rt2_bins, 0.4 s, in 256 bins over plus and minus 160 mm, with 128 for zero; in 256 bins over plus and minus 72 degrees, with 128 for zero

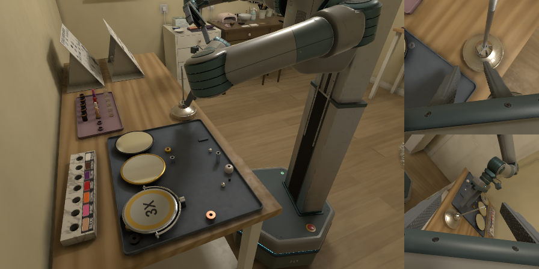R 434 -334 308, -10 94 -33, 61 32 72, 128. L 502 -47 102, 39 -23 -89, -50 -87 0, 51. Base. Camera 561 920 614, -9 -81 -58, -99 11 0

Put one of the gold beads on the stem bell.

0 128 128 128 128 128 128 0 158 189 125 128 128 154 176 128 128 128
